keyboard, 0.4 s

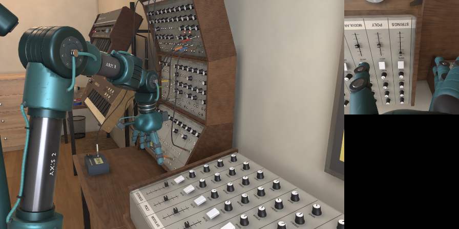R -70 392 987, 8 99 7, -40 -4 91, 126, tips 0 -76 145, 35 103 129, 12 74 147, -12 74 147, -35 103 129. Camera 708, 0 26 97, 100 0 0

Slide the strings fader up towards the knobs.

esc
